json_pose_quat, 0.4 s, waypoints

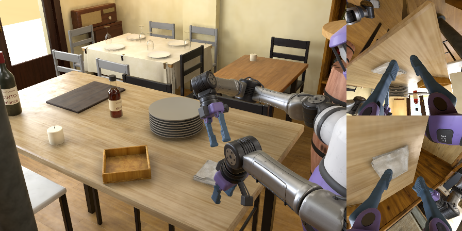R 407 -253 107, -9 64 -76, -37 69 63, 56. L 470 -21 69, 7 -42 -91, 91 40 -11, 30. Camera 738 739 711, -16 -88 -44, -98 19 -3
{"right": {"position": [0.407, -0.253, 0.107], "rotation": [0.021, -0.193, 0.918, 0.345], "gripper": 0.056}, "left": {"position": [0.470, -0.021, 0.069], "rotation": [0.146, 0.524, 0.824, -0.159], "gripper": 0.030}}

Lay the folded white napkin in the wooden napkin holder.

{"right": {"position": [0.406, -0.165, 0.106], "rotation": [-0.002, -0.374, 0.903, 0.210]}, "left": {"rotation": [0.146, 0.524, 0.824, -0.160]}}
